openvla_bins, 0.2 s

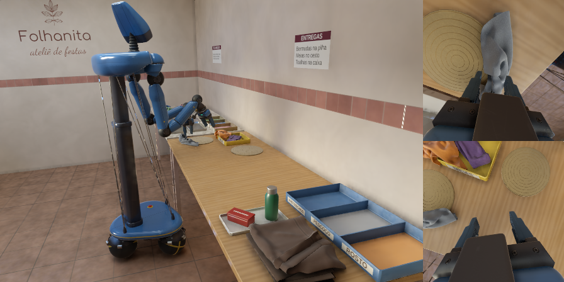R -14 -122 2265, 40 78 48, 71 7 -70, 70. L -196 -66 2539, 3 96 28, -82 18 -54, 52. Base. Camera 720, -4 -96 -28

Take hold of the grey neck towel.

128 128 128 128 128 128 190 130 131 130 129 150 133 126 128 128 128
